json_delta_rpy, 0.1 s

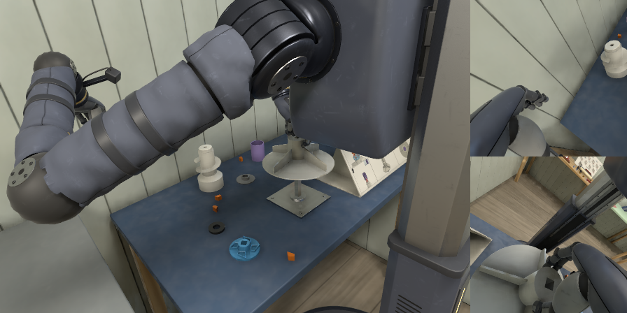R 307 -139 217, 1 2 -100, -99 14 -1, 48, tips 15 12 124, 24 75 125, 7 76 125, -10 43 56, -22 41 51. L 559 332 323, 0 0 -100, -87 50 0, 96, tips 15 12 123, 21 -106 124, 4 -106 125, -13 -107 122, -28 -104 102. Base. Camera -217 512 587, 71 -55 -44, -65 -75 -11

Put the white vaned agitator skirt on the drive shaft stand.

{"right": {"position": {"x": 0.8, "y": 0.2, "z": -13.8}, "grip": 0.35}}
